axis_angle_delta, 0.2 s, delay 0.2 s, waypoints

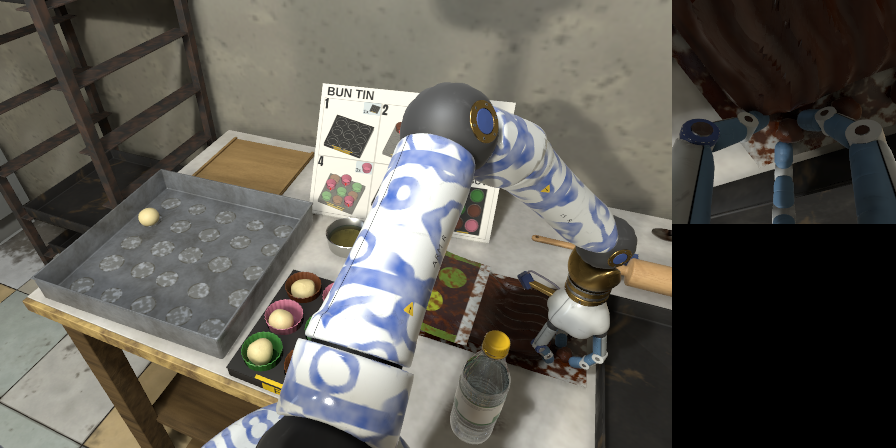R 507 -231 16, 0 -5 -100, 60 -80 4, 29, tips 0 -24 147, 19 11 146, -18 10 146. Base. Camera -69 -81 706, 70 32 -64, 40 -92 -3

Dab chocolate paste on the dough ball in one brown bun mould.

position: 0.0 -0.1 -0.2; rotation: -0.30 -0.17 0.94 0.3; gripper: 1.1; thumb: 0.0 0.2 0.0; index: -0.5 -0.3 0.0; middle: 0.5 -0.2 0.0
base: 0.0 0.0 0.0
